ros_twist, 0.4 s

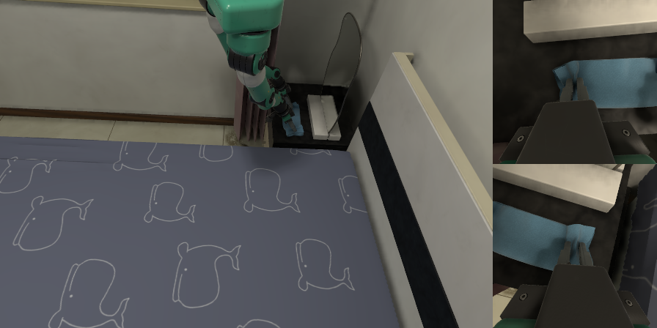R 377 28 192, 53 -7 -85, -13 -99 0, 16. L 436 204 191, 50 -17 -85, -32 -95 0, 8. Base. Camera -299 -999 1321, 24 59 -77, 95 -31 6

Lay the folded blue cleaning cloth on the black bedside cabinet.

right_twist: {linear: {x: -0.004, y: -0.019, z: -0.001}, angular: {x: 0.00, y: 0.00, z: -0.09}}
right_gripper: {position: 0.029}
left_twist: {linear: {x: 0.007, y: 0.018, z: -0.001}, angular: {x: 0.00, y: 0.00, z: 0.01}}
left_gripper: {position: 0.028}
cmd_vel: {linear: {x: 0.000, y: 0.000}, angular: {z: 0.000}}
